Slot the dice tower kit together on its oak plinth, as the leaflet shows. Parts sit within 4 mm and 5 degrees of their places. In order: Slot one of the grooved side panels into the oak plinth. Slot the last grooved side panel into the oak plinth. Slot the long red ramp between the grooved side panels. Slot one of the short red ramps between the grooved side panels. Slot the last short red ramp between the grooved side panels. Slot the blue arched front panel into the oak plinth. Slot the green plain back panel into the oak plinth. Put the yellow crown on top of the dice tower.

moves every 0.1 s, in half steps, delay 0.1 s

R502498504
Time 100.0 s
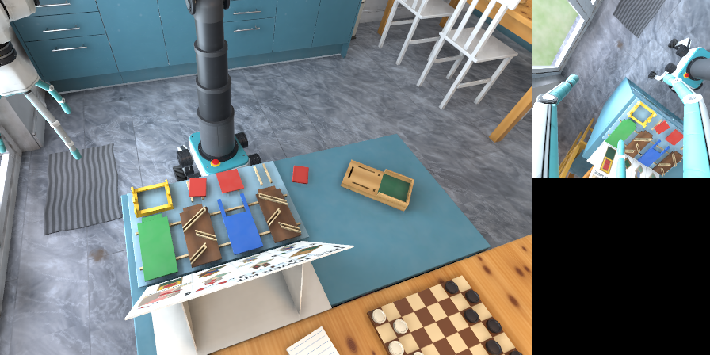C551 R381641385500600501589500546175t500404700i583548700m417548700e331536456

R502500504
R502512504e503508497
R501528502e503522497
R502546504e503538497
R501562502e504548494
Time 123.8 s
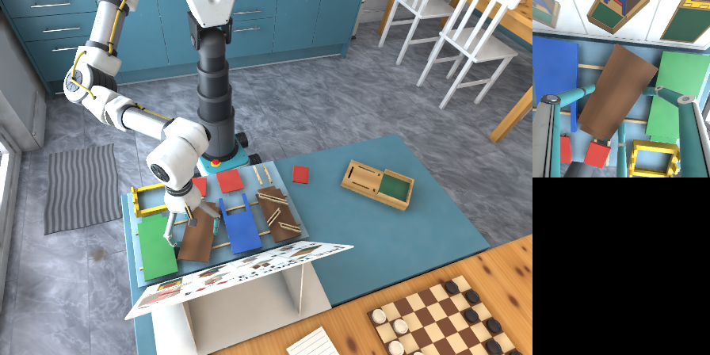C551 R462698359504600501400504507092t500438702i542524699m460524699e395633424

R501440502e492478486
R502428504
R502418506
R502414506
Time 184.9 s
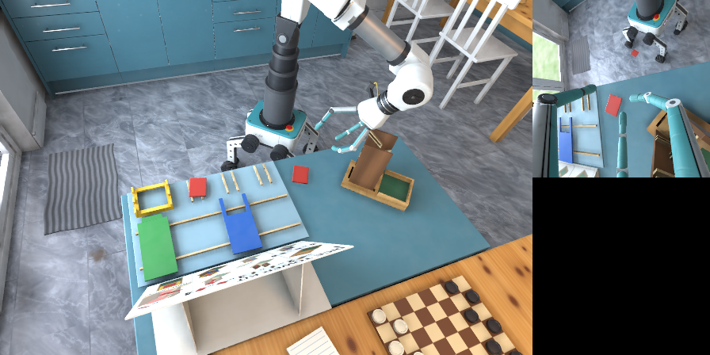C551 R557670429458587525581548467060t500440700i520514699m481515699e514561454

B472540452
B468546444
B464550438
B462553434
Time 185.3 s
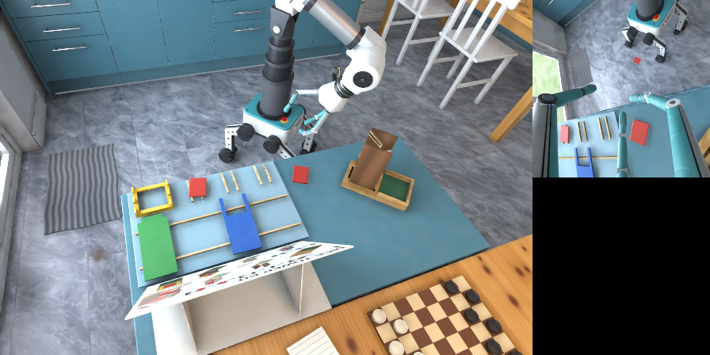C551 R533670445462587530576548457060t500440700i520514699m481515699e495561473

B461556430
B460559428
B459559428
B460558430
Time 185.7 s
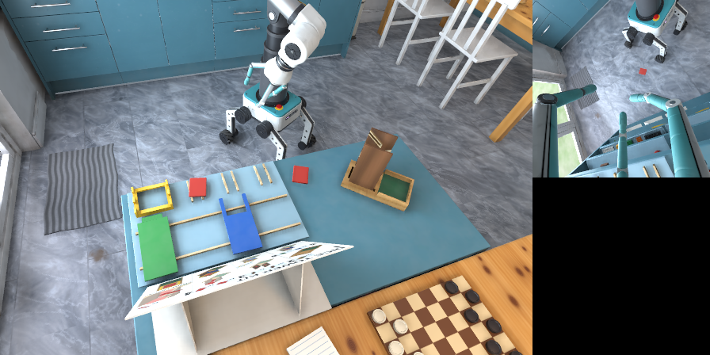C551 R495670481470588538565548441060t500440700i520514699m481515699e462561522

B462555432
B464552436
B467547441
B470542448
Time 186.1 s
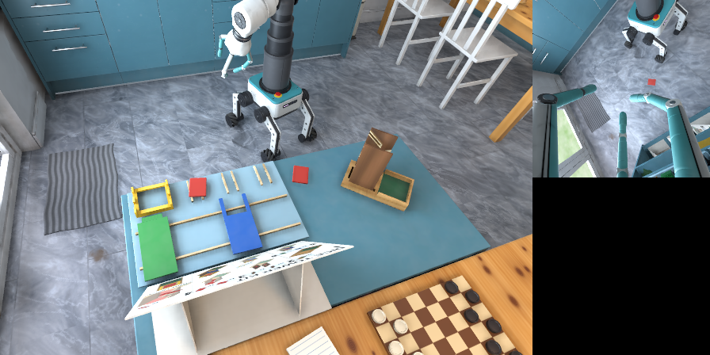C551 R470669518478588543552548429060t500440700i520514699m481515699e445561563

B475535456
B479528465
B485521474
B491513484
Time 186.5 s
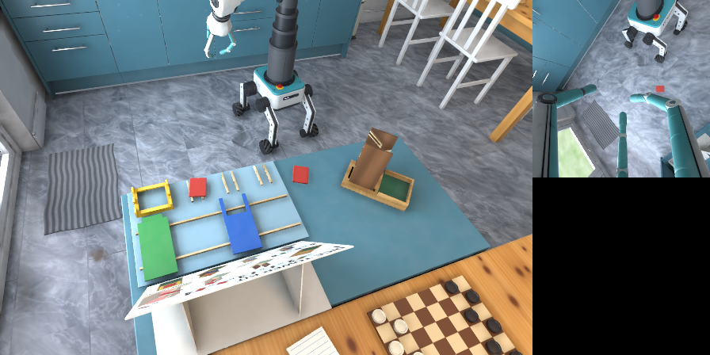C551 R458669543483588545543548423060t500440700i520514699m481515699e440562587

hold
hold
hold
hold
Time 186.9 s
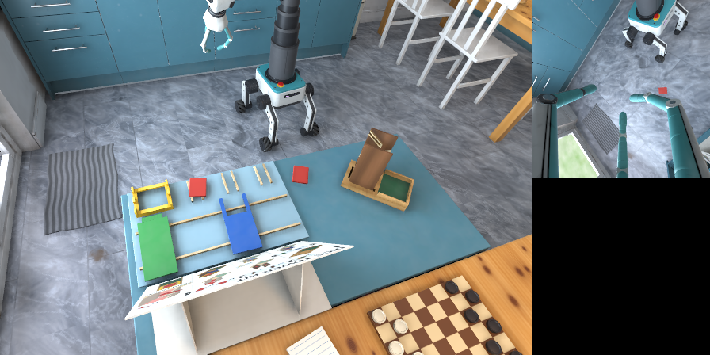C551 R456670547484587546541548423060t500440700i520514699m481515699e439562590

hold
hold
hold
hold
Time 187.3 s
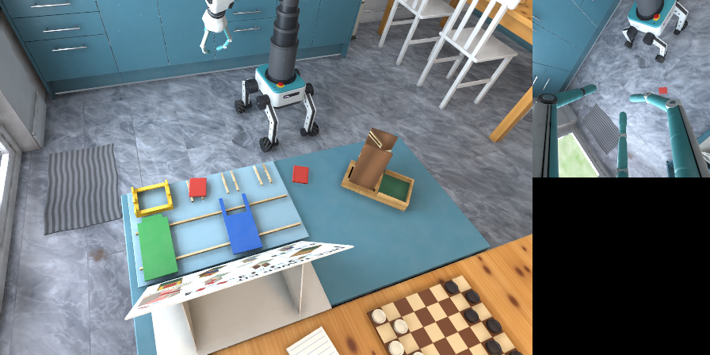C551 R457670547484588546541548423060t500440700i520514699m481515699e439561590

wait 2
R502500504
R502506504e494522496
R502518504e490538498
R500530504e486556497
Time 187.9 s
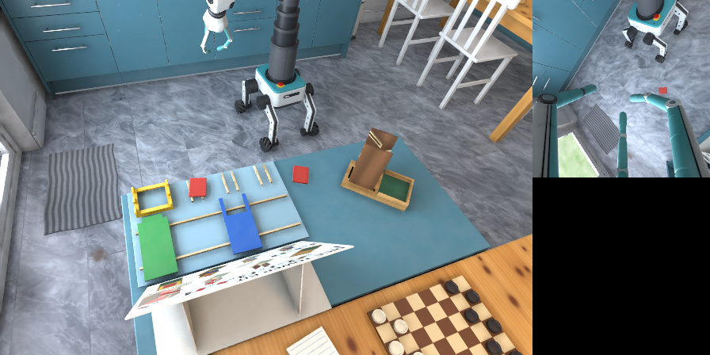C551 R457670547484588546541548423060t500440700i520514699m481515699e439563590

R499542503e486568497
R501550502e485578496
R501562502501500502500e486584493
R501566502e489584490
